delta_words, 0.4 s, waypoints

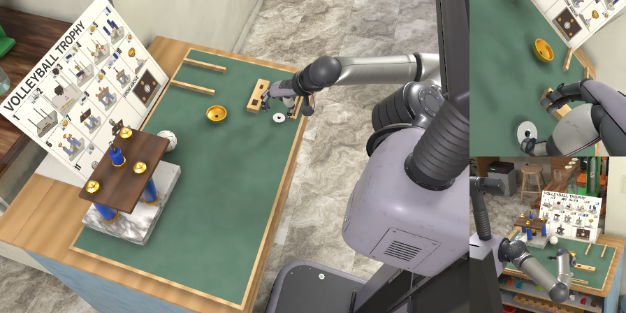R 111 809 700, 0 100 1, -89 -1 45, 46, tips 12 10 104, 20 68 105, 5 68 106, -9 34 56. Base. Camera 866, 0 83 56, 100 1 0

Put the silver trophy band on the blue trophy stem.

R right 10 down 12 away 7 tipaway 0 close 1t500500500i500500500m500500500r500500500 B500500500
